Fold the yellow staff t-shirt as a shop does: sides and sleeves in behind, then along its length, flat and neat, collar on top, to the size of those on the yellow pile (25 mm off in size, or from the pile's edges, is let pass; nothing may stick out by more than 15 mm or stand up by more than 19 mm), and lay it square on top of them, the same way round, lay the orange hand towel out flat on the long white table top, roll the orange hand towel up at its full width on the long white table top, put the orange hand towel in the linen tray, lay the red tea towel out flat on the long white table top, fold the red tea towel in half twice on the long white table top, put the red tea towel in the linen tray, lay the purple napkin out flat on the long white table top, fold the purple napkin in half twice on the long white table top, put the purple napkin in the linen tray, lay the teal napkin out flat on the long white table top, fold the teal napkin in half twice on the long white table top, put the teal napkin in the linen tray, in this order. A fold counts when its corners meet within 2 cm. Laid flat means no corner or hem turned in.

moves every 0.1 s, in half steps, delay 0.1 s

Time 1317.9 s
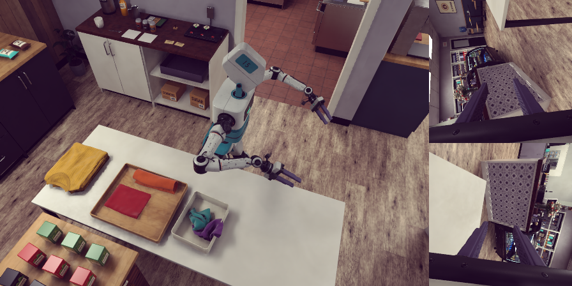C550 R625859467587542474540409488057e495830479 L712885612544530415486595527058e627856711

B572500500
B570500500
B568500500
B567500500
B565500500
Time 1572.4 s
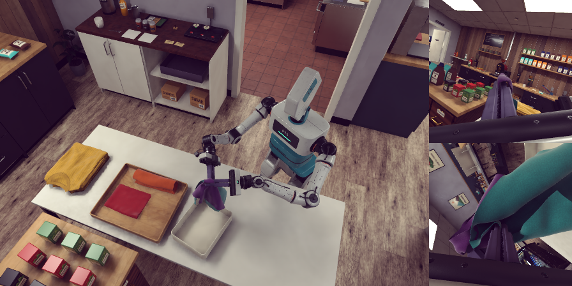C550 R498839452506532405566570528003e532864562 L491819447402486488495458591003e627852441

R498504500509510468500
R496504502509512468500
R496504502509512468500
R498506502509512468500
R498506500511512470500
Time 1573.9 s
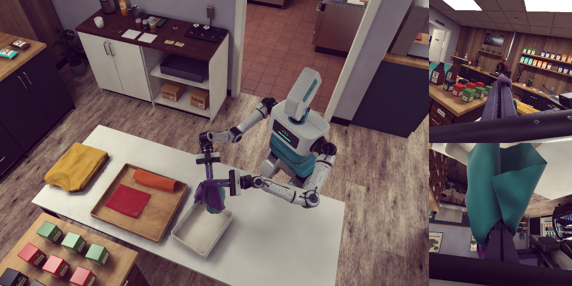C550 R497838453511543411599494509002e533854557 L491819447402486488495458591003e627852441

R498510502
hold
hold
hold
hold
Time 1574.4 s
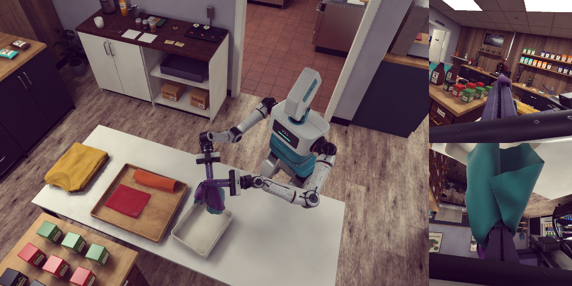C550 R497838453510543411599494509002e533854557 L491819447402486488495458591003e627852441

hold
hold
hold
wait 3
R498516504504502496500
R498520504506502496500 L500496500502500502500
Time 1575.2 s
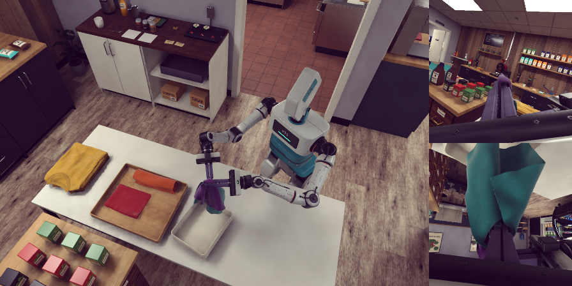C550 R497839453510543411599493508003e533854557 L491819447402486488495458591003e627852441

R496522504506502496500 L500496500504500502500
R496524506506502496500
hold
R496520504506502498500 L502492498502500502500
R496518502
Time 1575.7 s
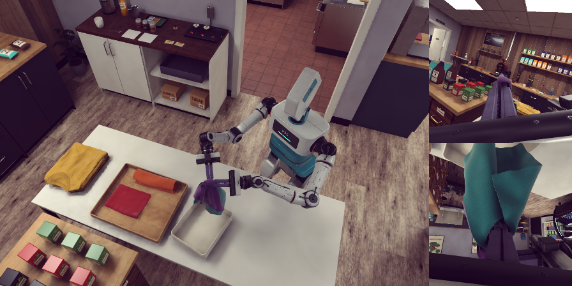C550 R497840453510544411599491507003e533855557 L490819447402486488495457590003e626852441

hold
hold
hold
hold
hold
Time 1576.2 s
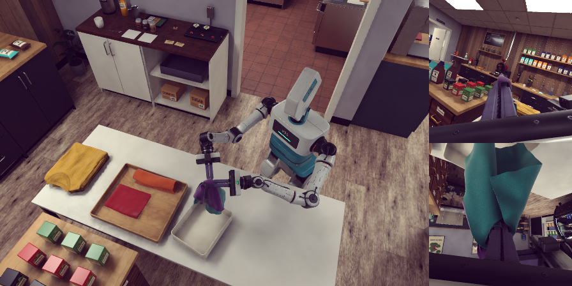C550 R497840453510545411599491507003e533855557 L491819447402486488495456590003e627852441

R496522504506502498500 L502490498502500502500
R496526506506502496500 L500488498
R496530506508502494500 L502486498504500502500
R496532506 L502484498
R496530504508502496500
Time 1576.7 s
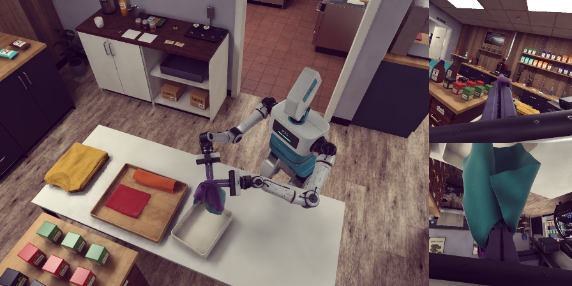C550 R497841454510545411599489506003e533855557 L490820447402487488495455589003e627852441

L502482498
hold
hold
hold
hold
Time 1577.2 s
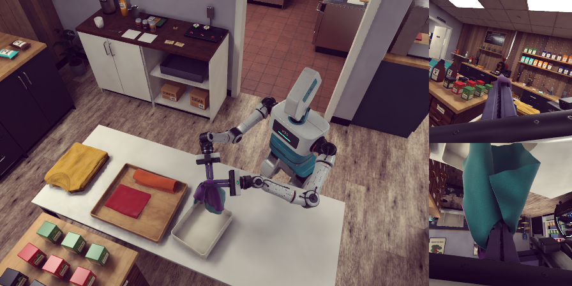C550 R497841454510545411599489506003e533856557 L490820447402487488495455589003e626852441

hold
R496532506510502496500 L502480498502500506500
R494536508 L502478496504500506500
R494538508510504494500 L504474496504500508500
R494540506512504494500 L504472496504500508500
R496542506
hold
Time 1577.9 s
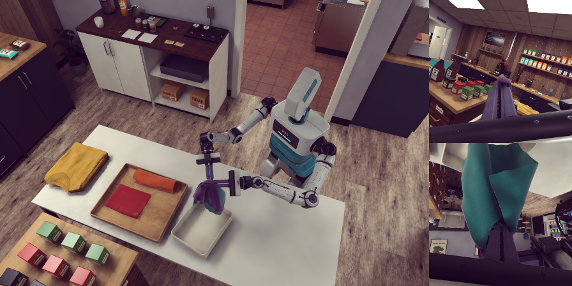C550 R497842454510545411599487504003e533856557 L490820447402486488495454589003e626853442

hold
R494538506
hold
hold
hold
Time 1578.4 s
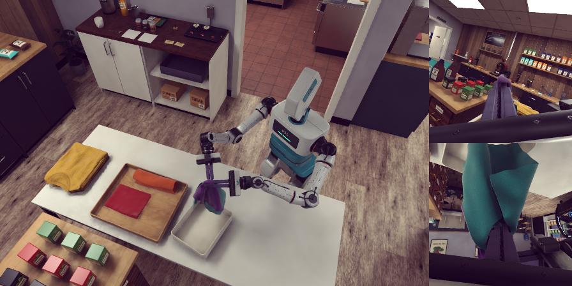C550 R497842454510545411599487504003e533856557 L490820447402486488495454589003e626853442

hold
R494542508512502494500 L504468496
R494546508512504492500 L504466496504502508500
R494550508514504492500 L504464494504502510500
R494552508516504492500 L504462492504500510500
hold
L506460496
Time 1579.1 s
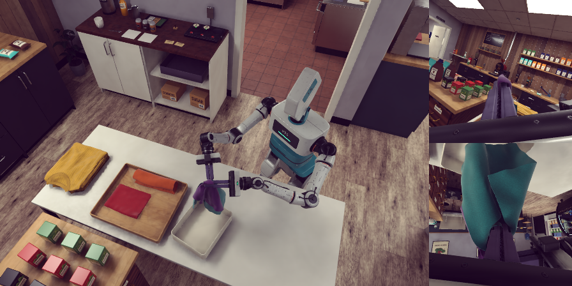C550 R497842454509546412599484502004e533857557 L490820447402486489496453588003e626853442

hold
hold
L506460494504500510500
hold
hold
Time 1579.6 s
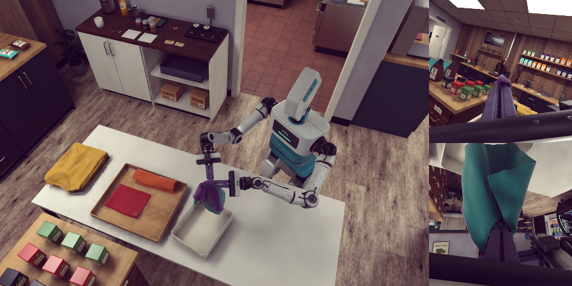C550 R497842454509546412599484502004e533857557 L490820447402485488497453588003e626854442

hold
R494552510516502494500 L506458494
R494556512516504492500 L506456494504500510500
R494560512516504490500 L506452494506500512500
R494562510518504490500 L506450494
R494562510 L506450492
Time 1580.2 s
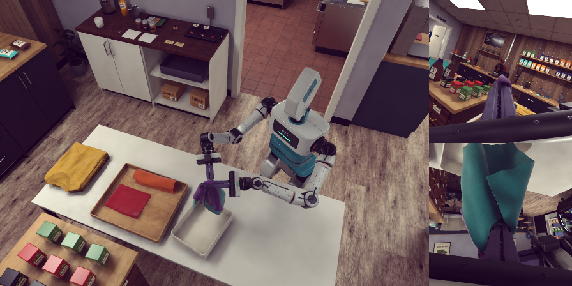C550 R497843455510546412598482501002e533857557 L490820447402484488497452588004e626855442

hold
hold
R492556510
hold
hold
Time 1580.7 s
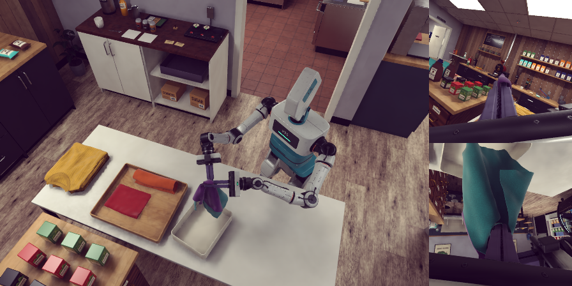C550 R497843455509547412598482501002e533857557 L490820446402484488497452588004e626855442

hold
hold
hold
hold
hold
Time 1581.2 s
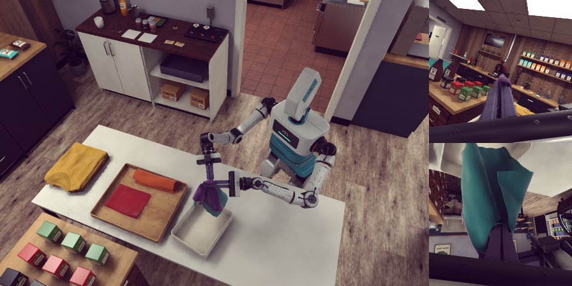C550 R497843455509547412598482501002e533857557 L490820446402484488497452588004e626855442

hold
hold
hold
hold
hold
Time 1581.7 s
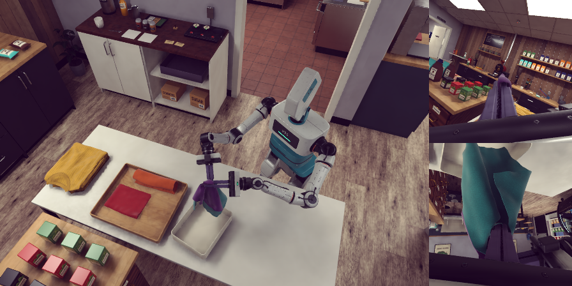C550 R497843455509547412598482501002e533857557 L490820446402484488497452588004e626855442

hold
hold
hold
hold
hold
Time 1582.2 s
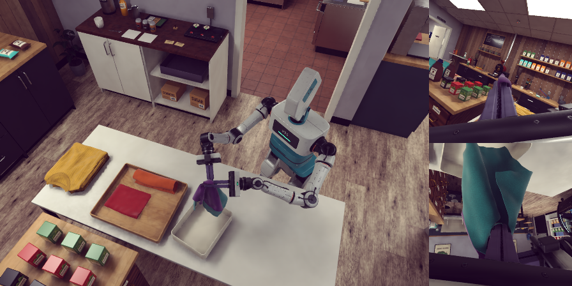C550 R497843455509547412598482501002e533857557 L490820446402484488497452588004e626855442

hold
hold
hold
hold
R492560510 L506452494504500512500
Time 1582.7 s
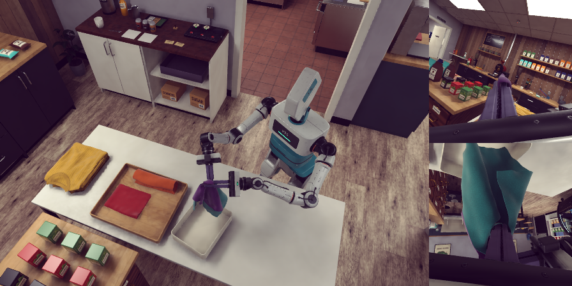C550 R497843455509547412598482501002e533857557 L490820446402484488497452588004e626855442

R492562512518504492500 L506450492
R492564512 L506448492506500512500
R494566512520502492500 L508444492506500512500
hold
R492566512
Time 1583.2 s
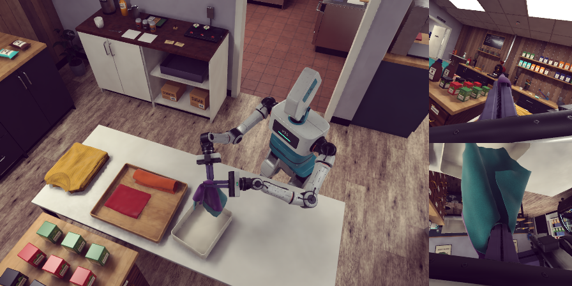C550 R497844455509547412598481500002e533857557 L490820446402483489498451587004e626856443

hold
hold
hold
hold
hold
hold
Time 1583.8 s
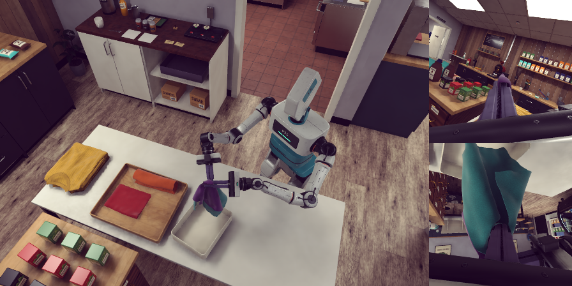C550 R497844455509547412598481500002e533857557 L490820446402483489498451587004e626856443

R492568512520504492500 L508442490506500514500
R492572512 L508440490
R492574514522504492500 L508438490506500514500
R492576514 L508434490
Le494490500
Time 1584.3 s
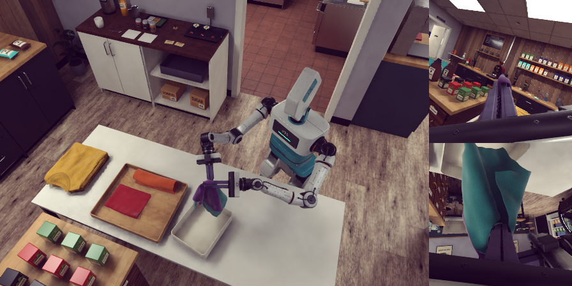C550 R497844455509547412598481499002e533858557 L490820446402483489499450586004e625856443

R492576514522502490500
L510434488
hold
hold
R492576512522504492500
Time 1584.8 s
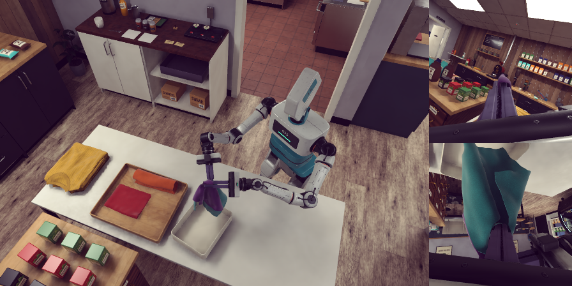C550 R497844455509547412598480500002e533857557 L490820446402483489499450587004e626856443

hold
R492576514
hold
R492578514 L508434490506498516500
R492580514 L508432488
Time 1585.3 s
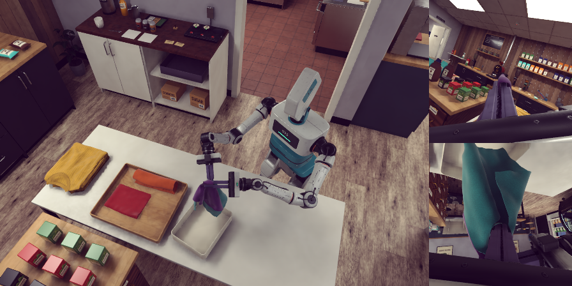C550 R497844455509547412598480499002e533858557 L490820446402482489499450586004e625857443

R492582516 L510430488
R492584516524502492500 L510428488504500514500
L510426488
hold
hold
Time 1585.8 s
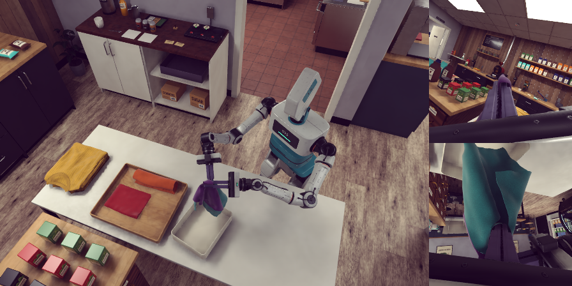C550 R497844455508547412598481499002e533858558 L490820446402482489500450587004e625857443

hold
hold
hold
R492586516 L510426486
R492588516 L510424486506498516500
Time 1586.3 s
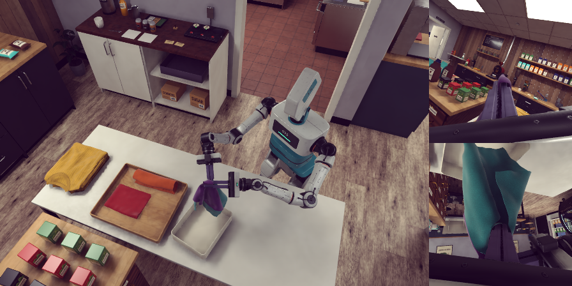C550 R497844455508547412598481499002e533858558 L490820446402482489500450587004e625856443

R490590516
R490590516526502490500 L510422486
hold
hold
R492590516526504490500
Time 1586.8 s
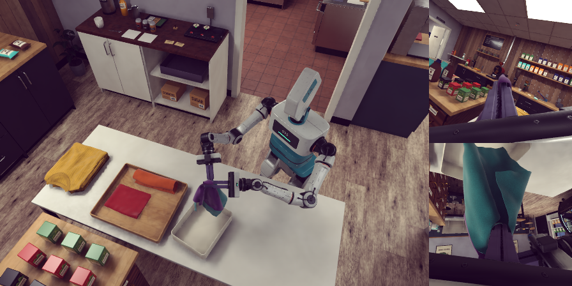C550 R497844455509547412598481500002e533858558 L490820446402482489499450587005e625857443

hold
hold
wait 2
R492576514522500494500 L510428488502498514500
R492564510520498498500 L510434490500498512500
R492554506516498500500 L510442492500498510500
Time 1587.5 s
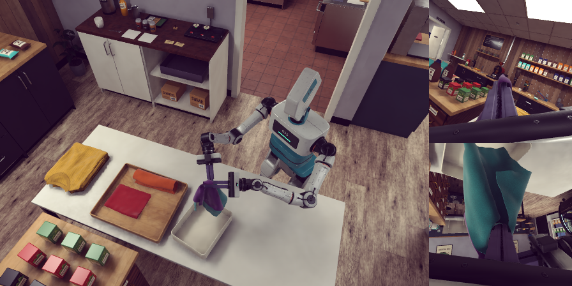C550 R497844455509547412598483500002e533858558 L490820446402482489499451587005e625856443

R494544504512498500500 L508452494500498506500
R494536502510498502500 L506460496500498504500e502476494
R492526500508496502500 L506470498500498502500
R494516498504496504500 L504478500498500500500
R496508498502496506500 L502488502496500500500
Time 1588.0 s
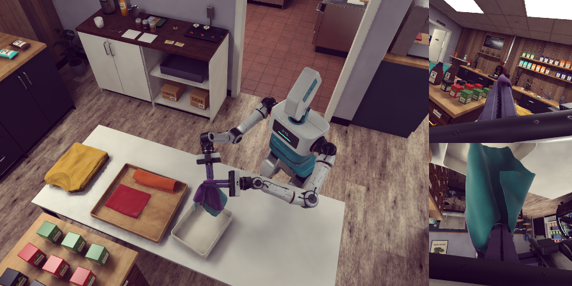C550 R497842454510546412599488505002e533855557 L490818446402483488497455589004e626852441

R498500496500496506500 L502496502496500498500
R498492494498496506500 L502502504498498496500
R498494496498496504500 L500504502
L500506502500500498500
R498502500500500502500
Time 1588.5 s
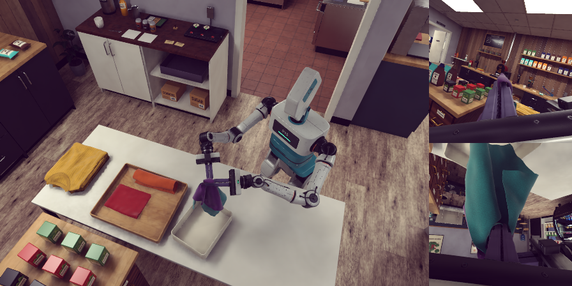C550 R496839453511544411599493509002e533853557 L491818447402485488495457590003e627851441

hold
hold
hold
hold
hold
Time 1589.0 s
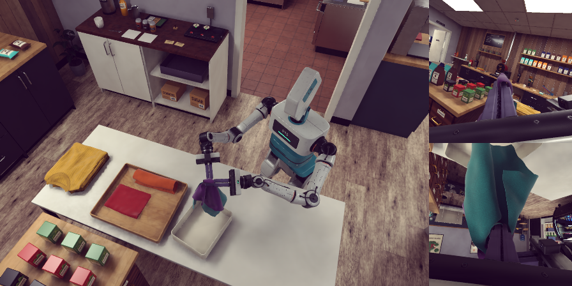C550 R496839453510545411599494508002e533854557 L491818447402485488495458590003e627851441

hold
hold
hold
hold
hold
R500500502496494514500 L500500500498500500500
